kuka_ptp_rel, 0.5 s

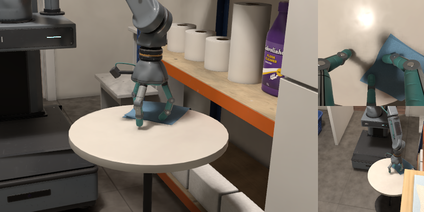R joints -29 67 75 -17 43 -113, 596 279 482, 5 -4 -100, -71 71 -6, 67, tips 0 -54 147, 29 19 146, -31 19 146. Torso joints 272. Camera 1645 -152 896, -87 38 -32, 39 92 3

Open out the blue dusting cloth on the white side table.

PTP_REL {A1 9.38, A2 6.46, A3 -16.51, A4 -1.86, A5 11.12, A6 -14.24}
GRIP(67.8)
